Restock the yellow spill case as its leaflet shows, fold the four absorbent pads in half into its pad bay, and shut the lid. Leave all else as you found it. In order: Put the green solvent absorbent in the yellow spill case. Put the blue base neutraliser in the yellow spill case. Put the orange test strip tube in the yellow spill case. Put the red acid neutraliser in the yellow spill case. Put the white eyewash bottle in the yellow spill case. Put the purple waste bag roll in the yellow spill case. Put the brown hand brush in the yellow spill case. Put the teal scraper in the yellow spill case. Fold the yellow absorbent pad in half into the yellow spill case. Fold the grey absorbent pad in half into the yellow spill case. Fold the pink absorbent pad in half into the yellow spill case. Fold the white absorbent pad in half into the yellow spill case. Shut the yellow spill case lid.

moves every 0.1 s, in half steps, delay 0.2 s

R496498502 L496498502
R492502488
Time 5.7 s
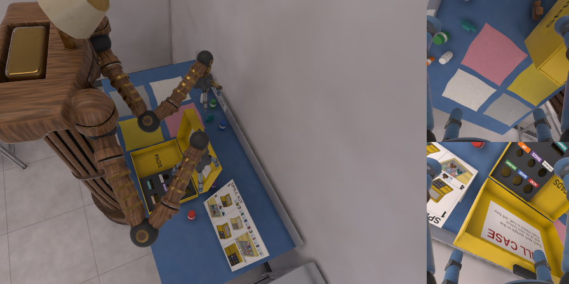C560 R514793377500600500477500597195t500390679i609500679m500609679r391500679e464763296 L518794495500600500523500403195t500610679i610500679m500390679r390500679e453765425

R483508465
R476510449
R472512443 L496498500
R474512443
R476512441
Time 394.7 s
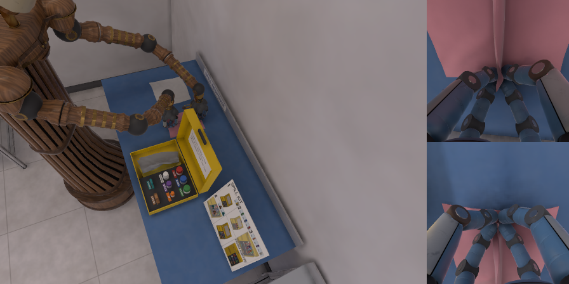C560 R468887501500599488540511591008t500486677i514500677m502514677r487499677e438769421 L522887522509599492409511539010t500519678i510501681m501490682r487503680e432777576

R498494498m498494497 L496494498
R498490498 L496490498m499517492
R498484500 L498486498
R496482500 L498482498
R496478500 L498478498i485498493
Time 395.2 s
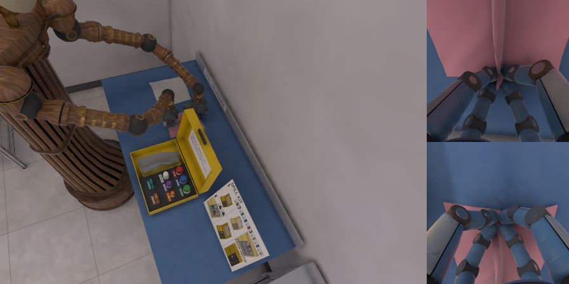C560 R468886501500599488540511591007t500487677i514501677m502514677r488499677e438768421 L521887522509599492409511539009t500519678i510502682m501491683r487504680e431776577

R498476498 L498476500e506486500
R498476498 L498474500e508484501
R496478498 L498474498t500495498i485498492
R498478498 L498474498
R498478498e504486500 L498476498i484498492
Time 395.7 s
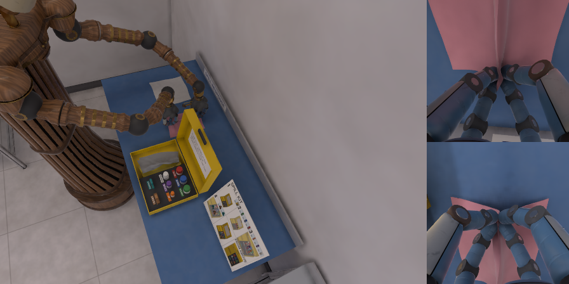C560 R468880501500599488539511591007t500487677i514501677m502514677r488499677e439766419 L521881522509599492409511539009t500519678i509502682m500491683r487504681e432773579

R496482498 L498480498m500517492r514496493
R496486498 L498486498
R498492498 L498490498t500495497i484498492
R498494498
Lt500494497
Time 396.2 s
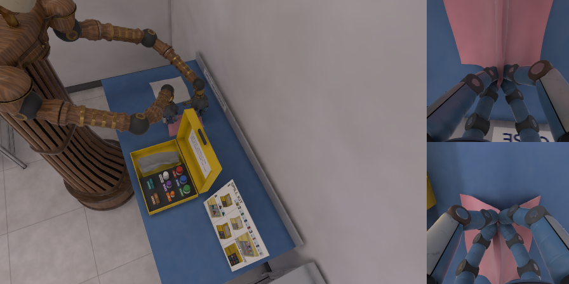C560 R468876501500599488540511591007t500487677i514501677m502514677r488499677e440762418 L521876522509599492409511539008t500519679i510502683m500491683r487505681e432771581

hold
hold
R494488496504500500500 L492486495502498500500
R488478493508498503500 L486476495506498500500
R485466491510498503500 L482466493510498501500
R481462489510498505500 L479460491510498501500
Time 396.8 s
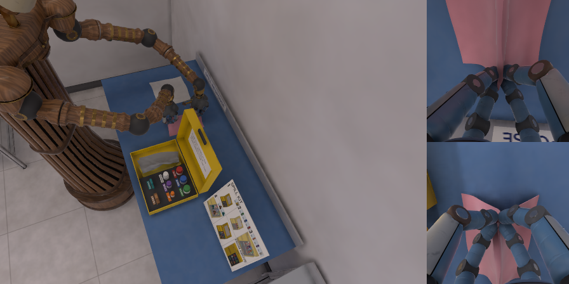C560 R468875501500599489540510591007t500487677i514501677m502514677r488499677e441762416 L521875522509599493408511538008t500519678i509502683m500491683r487505681e432770582

R475462486510498505500e505486460 L471458488510498501500e512472503
R465468486508498503500 L465462488510496501500
R457478483504498502500 L461470485508498501500
R453486479 L455482481
R451488479 L451490479502500500500
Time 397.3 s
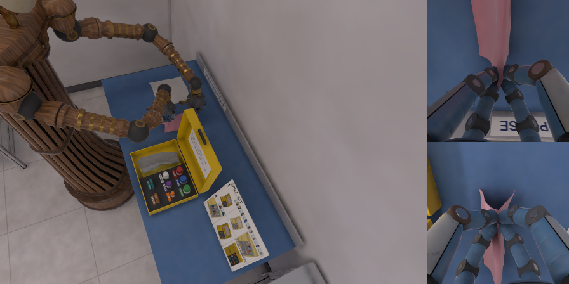C560 R462866498498600498537503593007t500487677i514501677m502514677r488499677e442758404 L515866520509600502407508537008t500519678i509502683m500491683r487505681e433763585

R453490481e499494478 L449492479
R453492481 L451490477
R455492479 L451490477500500500500e498498504
R453492477 L451490477e498496506
R454490475 L451490479502500498500
